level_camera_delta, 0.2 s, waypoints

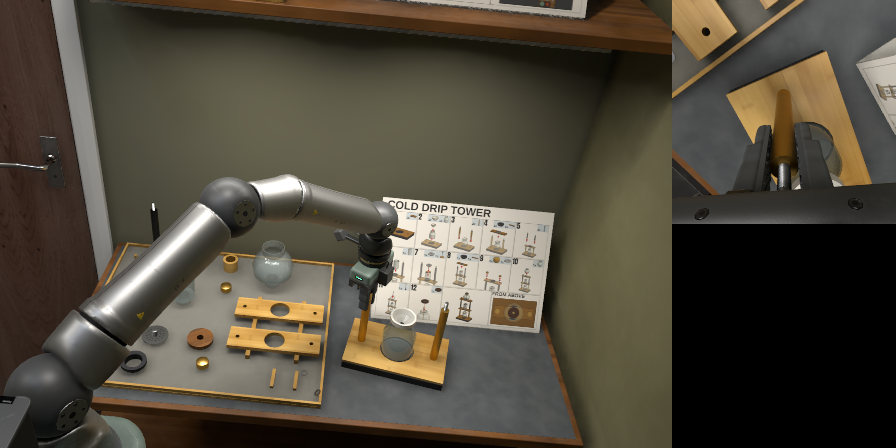R 151 980 1069, 0 100 0, 53 0 85, 18. Base. Camera 1910, 5 59 81, 100 -8 0

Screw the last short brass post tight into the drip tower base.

R500500499500547500483 B500500500
